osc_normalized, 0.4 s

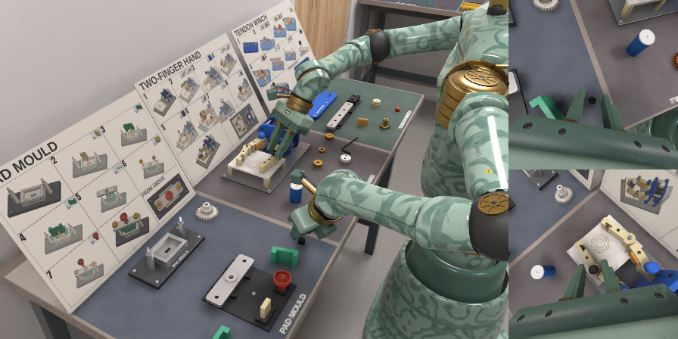R 508 187 879, 25 44 -87, 87 -49 0, 29. L 335 394 836, 42 -25 -87, -51 -86 0, 30. Base. Camera 67 1092 1539, 40 -71 -58, -87 -49 0

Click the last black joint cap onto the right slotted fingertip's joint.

[0.003, -0.005, 0.054, 0.000, 0.000, 0.000, 0.46, -0.001, 0.001, -0.088, -0.003, -0.009, 0.007, 0.46, 0.000, 0.000, 0.000]
